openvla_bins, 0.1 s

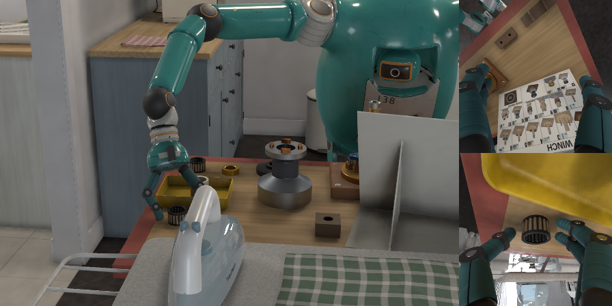R -112 121 1341, 17 97 -15, 94 -12 31, 58, tips 0 -38 146, 12 37 146, -12 37 147. L 630 -182 1347, 0 94 35, 70 25 -67, 126, tips 0 75 145, 12 -74 147, -12 -74 147. Camera 610, 0 -94 -35

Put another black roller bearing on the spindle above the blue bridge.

128 128 128 128 128 128 112 128 130 128 128 126 128 128 126 128 128 128 128 128 128 128 255 128 128 128 128 128 128 128 128 128
